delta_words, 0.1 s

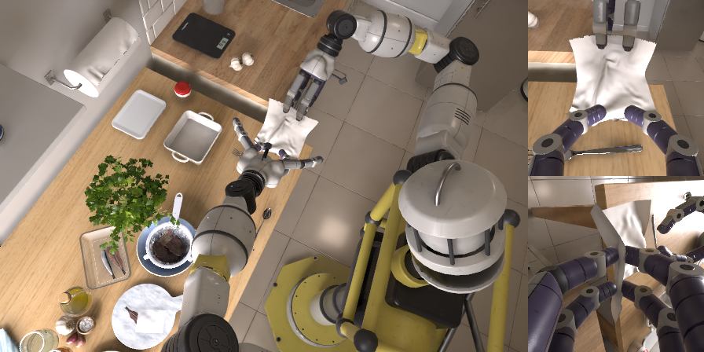R 254 1211 793, -35 75 -57, -39 -67 -63, 0, tips 29 -7 235, 29 17 236, -29 14 236, -29 -11 235. L 182 1207 641, 39 47 79, 90 -2 -43, 202, tips 29 158 209, 29 -164 206, -29 -28 235, -29 26 234. Camera 1295, 10 91 39, 99 -11 0

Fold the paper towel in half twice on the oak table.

R right 0t501516493i500474488m500475488r500522490 L right 7 up 1 away 22 tipleft 1t500499501i500499500m500501500r500500500
